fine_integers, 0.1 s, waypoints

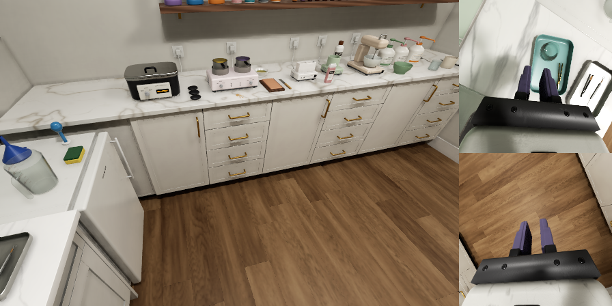R 360 -793 125, -6 -59 -81, -100 10 0, 19. L 406 843 157, 53 34 -78, 53 -85 -1, 19. Base. Camera 244 -5 646, 76 -4 -65, -6 -100 0
35963,-79342,12451,17529,-19357,5752,1857,40634,84278,15655,-26864,-7716,-9485,1852,0,0,0

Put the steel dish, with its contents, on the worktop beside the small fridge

35964,-79346,12456,17540,-19410,5711,1857,39953,83928,17260,-26900,-7729,-9478,1852,-5,-3,-11
